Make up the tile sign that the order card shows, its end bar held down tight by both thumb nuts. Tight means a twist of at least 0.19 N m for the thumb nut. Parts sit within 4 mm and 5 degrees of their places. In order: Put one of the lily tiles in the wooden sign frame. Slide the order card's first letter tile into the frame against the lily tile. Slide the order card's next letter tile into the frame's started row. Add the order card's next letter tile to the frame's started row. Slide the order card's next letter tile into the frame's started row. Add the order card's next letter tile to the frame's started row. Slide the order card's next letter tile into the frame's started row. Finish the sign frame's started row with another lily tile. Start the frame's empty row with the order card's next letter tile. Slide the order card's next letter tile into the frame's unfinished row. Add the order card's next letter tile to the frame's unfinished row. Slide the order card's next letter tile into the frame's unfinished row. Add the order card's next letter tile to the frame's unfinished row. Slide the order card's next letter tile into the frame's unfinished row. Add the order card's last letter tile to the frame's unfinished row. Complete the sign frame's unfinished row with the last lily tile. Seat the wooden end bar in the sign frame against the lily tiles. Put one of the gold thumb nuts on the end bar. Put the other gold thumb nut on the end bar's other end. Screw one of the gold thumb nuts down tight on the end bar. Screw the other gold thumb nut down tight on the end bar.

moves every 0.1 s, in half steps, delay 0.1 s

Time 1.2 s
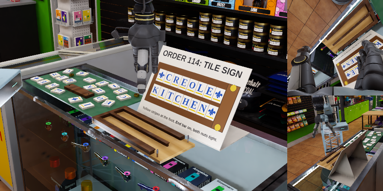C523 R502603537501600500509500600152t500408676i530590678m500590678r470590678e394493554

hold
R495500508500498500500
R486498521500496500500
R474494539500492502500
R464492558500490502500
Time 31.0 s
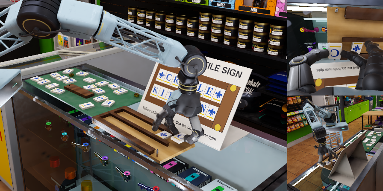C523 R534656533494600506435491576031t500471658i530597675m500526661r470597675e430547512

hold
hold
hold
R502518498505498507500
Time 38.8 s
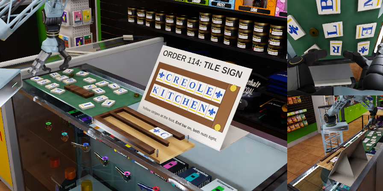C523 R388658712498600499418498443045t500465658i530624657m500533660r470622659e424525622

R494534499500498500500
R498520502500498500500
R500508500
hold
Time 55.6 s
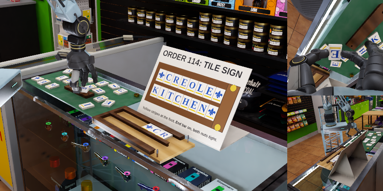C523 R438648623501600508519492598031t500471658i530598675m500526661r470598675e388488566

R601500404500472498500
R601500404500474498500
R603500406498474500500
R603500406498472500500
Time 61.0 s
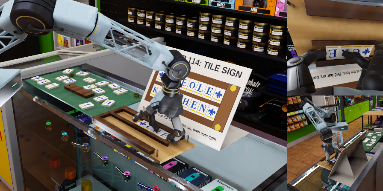C523 R519663549489599512436483575047t500462658i530621660m500533660r470620661e427545509

R500500502t500501500
Ri500501499
Rt500502500
R500486500
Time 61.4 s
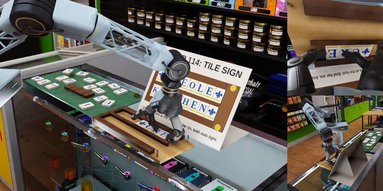C523 R519663549489599513436483575047t500462658i530624657m500533660r470624658e427545509

R498472502
R492456503500506500500t500502500
R481454504500514500500t500502500
R469454509500528498500
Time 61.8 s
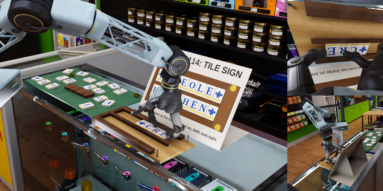C523 R518658550489599513437483575046t500464658i530624657m500533660r470624657e425542509

R452458513498542496500
R435468521497558494500
R425478528497570494500
R420490534496580496500
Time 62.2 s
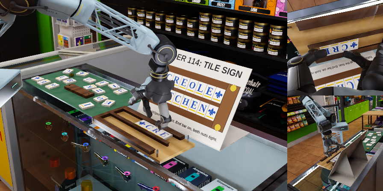C523 R510650552496599514459486590044t500465658i530624657m500533660r470624657e415528512

R421494540494582495500
R425498546494582495500
R428498549494578497500
R435498547494576499500
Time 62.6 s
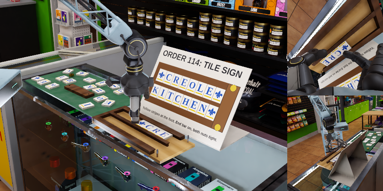C523 R495649560507599510514490598044t500465658i530624657m500533660r470624657e403508526

R443498548492572499500e475448598
R448498551492570499500
R452500553494566501500
R458500554494564503500
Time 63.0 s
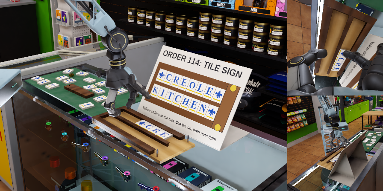C523 R483648570511599501561493579044t500465658i530624657m500533660r470624657e397497546

R460500556494564503500
R464498558494566503500
R465498561494566503500
R469500565493568505500
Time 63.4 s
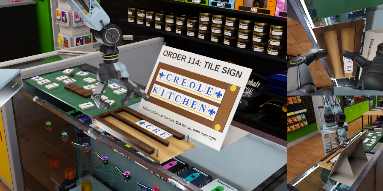C523 R474648581507599493590497543044t500465658i530624657m500533660r470624657e396493562

R470500571493574505500
R472500575493578505500
R475500582495584508500
R478500588497590508500
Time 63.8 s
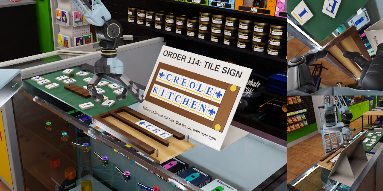C523 R468648595499599487600501493044t500465658i530624657m500533660r470624657e397493575

R482500593499592508500e526516541
R484500595499592508500
R486500593501594510500
R488502593503594508500
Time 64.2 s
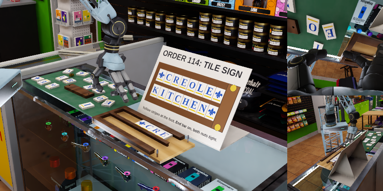C523 R464648614486599491576505435044t500465658i530624657m500533660r470625657e402496585

R492500594505594507500
R492500592507592507500
R494500590509592507500
R495500588508590505500
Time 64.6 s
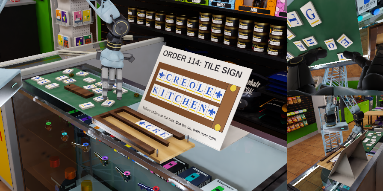C523 R461649635478597508511510401044t500465658i530624657m500533660r470625657e404498593

R493500582508582503500
R494500574508574501500
R496510558508562499500
R497518544506548499500
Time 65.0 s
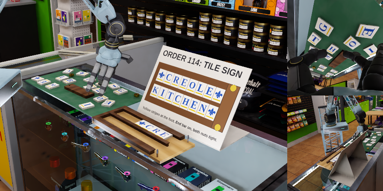C523 R460649650484596521462514409044t500465658i530624657m500533660r470625657e402498597

R497524528504532498500
R500522516502518498500
R499514506
hold
